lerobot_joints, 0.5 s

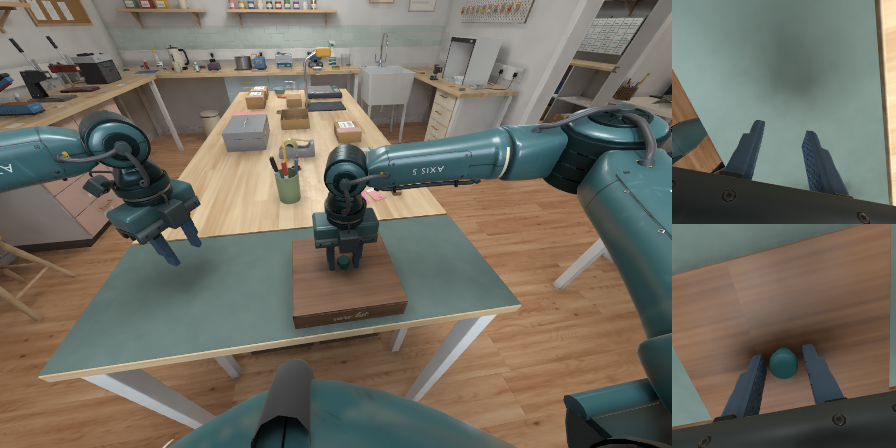R joints 100 29 -102 107 -84 80 -103, 417 -77 62, 0 0 -100, -1 -100 0, 39. L joints 105 50 -101 104 -81 88 -67, 455 224 111, -1 0 -100, 86 -50 -1, 40. Torso joints 381. Base. Camera 113 -13 437, 75 -12 -66, -16 -99 0
{"right_j1.pos": 99.6, "right_j2.pos": 28.6, "right_j3.pos": -102.3, "right_j4.pos": 106.5, "right_j5.pos": -84.2, "right_j6.pos": 80.4, "right_j7.pos": -102.8, "right_grip.pos": 35, "left_j1.pos": 104.5, "left_j2.pos": 49.5, "left_j3.pos": -100.8, "left_j4.pos": 103.7, "left_j5.pos": -80.5, "left_j6.pos": 88.3, "left_j7.pos": -67.1, "left_grip.pos": 36, "t1.pos": 380.6, "forward.pos": 0.0, "left.pos": 0.0, "turn_left.pos": 0.0}

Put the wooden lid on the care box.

{"right_j1.pos": 100.9, "right_j2.pos": 28.9, "right_j3.pos": -101.1, "right_j4.pos": 106.7, "right_j5.pos": -82.7, "right_j6.pos": 81.8, "right_j7.pos": -103.0, "right_grip.pos": 38, "left_j1.pos": 104.5, "left_j2.pos": 49.5, "left_j3.pos": -100.8, "left_j4.pos": 103.7, "left_j5.pos": -80.5, "left_j6.pos": 88.3, "left_j7.pos": -67.1, "left_grip.pos": 36, "t1.pos": 380.7, "forward.pos": 0.0, "left.pos": 0.0, "turn_left.pos": 0.0}
